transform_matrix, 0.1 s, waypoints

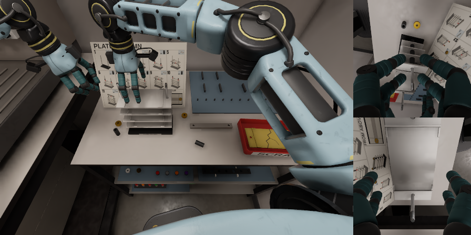R 534 28 238, 0 -2 -100, -97 24 0, 107, tips 19 -62 131, 19 61 131, -19 61 131, -19 -61 131. L 546 166 258, 0 -28 -96, 100 -1 0, 20, tips 18 19 130, 19 -17 130, -19 -18 129, -19 17 130. Base. Camera 127 -17 576, 58 -14 -80, -24 -97 0
right matrix: -0.237 -0.972 -0.002 0.534 -0.971 0.237 -0.019 0.028 0.019 -0.003 -1.000 0.238; gripper: 0.107; thumb: 0.019 -0.062 0.131; index: 0.019 0.061 0.131; middle: -0.019 0.061 0.131; ring: -0.019 -0.061 0.131
left matrix: 0.008 1.000 0.003 0.546 0.961 -0.007 -0.278 0.166 -0.278 0.005 -0.961 0.258; gripper: 0.020; thumb: 0.018 0.019 0.130; index: 0.019 -0.017 0.130; middle: -0.019 -0.018 0.129; ring: -0.019 0.017 0.130
base: 0.000 0.000 0.000

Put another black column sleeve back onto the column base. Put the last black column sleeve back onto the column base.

right matrix: -0.235 -0.972 -0.002 0.524 -0.972 0.235 -0.007 0.022 0.007 0.000 -1.000 0.290; gripper: 0.089; thumb: 0.019 -0.050 0.131; index: 0.019 0.050 0.131; middle: -0.019 0.048 0.131; ring: -0.019 -0.049 0.131
left matrix: 0.016 1.000 -0.001 0.542 0.965 -0.016 -0.263 0.167 -0.263 0.004 -0.965 0.233; gripper: 0.027; thumb: 0.018 0.022 0.131; index: 0.019 -0.022 0.131; middle: -0.019 -0.022 0.131; ring: -0.019 0.022 0.131
base: 0.000 0.001 -0.001
